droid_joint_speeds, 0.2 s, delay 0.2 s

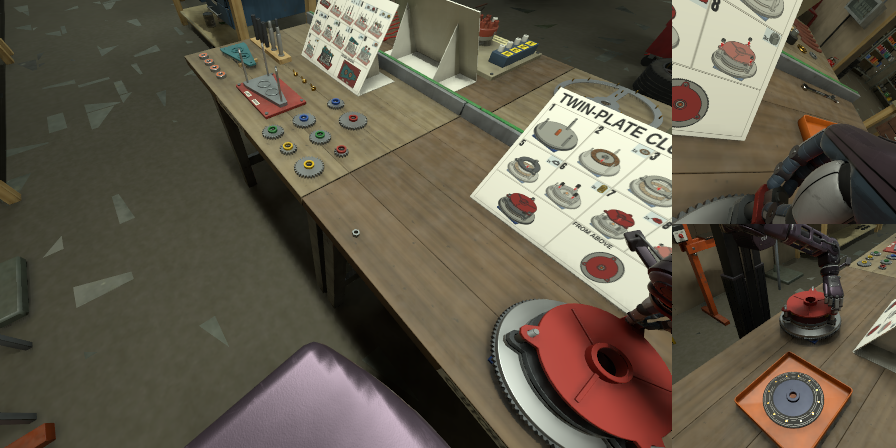R joints 102 30 -125 95 63 -75 119, 563 -170 974, -1 1 -100, 70 -71 -1, 10, tips 13 28 104, 20 49 105, 5 52 105, -8 36 47, -18 36 43. Torso joints 720. Base. Head 50 55. Camera 97 53 1431, 37 44 -82, 77 -64 0

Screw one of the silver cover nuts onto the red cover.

[0.05, -0.48, -0.42, -0.67, 0.98, -0.11, 0.47, 1.00, 0.000, 0.000, 0.000, 0.000, 0.000, 0.000, 0.000, 0.000, 0.000, 0.000, 0.000, 0.000, 0.000, 0.000, 0.000, 0.002, 0.000, 0.000, 0.00, 0.00, 0.00]
